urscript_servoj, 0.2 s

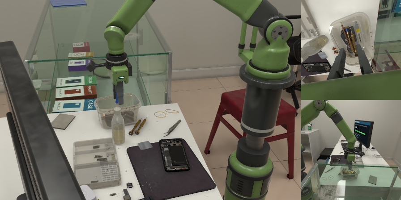R joints 10 52 89 -12 45 -30, 463 -78 82, 0 0 -100, 14 -99 0, 31. Camera 527 922 652, -15 -86 -49, -99 17 0
servoj([0.1683, 0.9137, 1.5468, -0.2027, 0.7894, -0.5184])
rq_move(179)

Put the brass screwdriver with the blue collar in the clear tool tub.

servoj([0.1683, 0.8248, 1.5426, -0.2348, 0.9008, -0.5496])
rq_move(97)
